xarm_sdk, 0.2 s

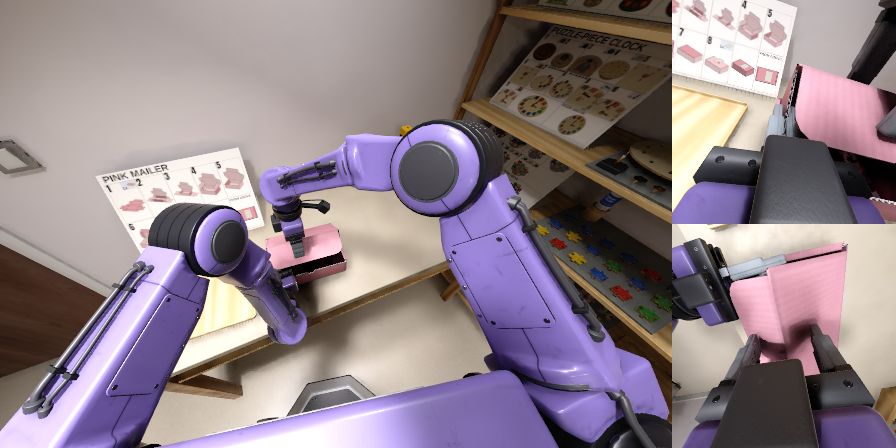R 513 36 167, -1 0 -100, 99 15 -1, 72. L 507 117 106, 98 20 -6, 21 -98 7, 6. Base. Camera 126 -13 692, 63 -11 -77, -17 -99 0
right.set_servo_cartesian([512.8, 35.8, 167.0, -179.6, 0.0, 98.5])
right.set_gripper_position(647)
left.set_servo_cartesian([507.3, 116.8, 106.3, 130.4, -84.4, 61.5])
left.set_gripper_position(58)
base.move(0.0, 0.0, 0.0)

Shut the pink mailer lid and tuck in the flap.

right.set_servo_cartesian([515.0, 36.5, 159.8, -179.9, -0.1, 98.5])
right.set_gripper_position(646)
left.set_servo_cartesian([507.2, 116.8, 107.1, 129.8, -84.5, 62.2])
left.set_gripper_position(38)
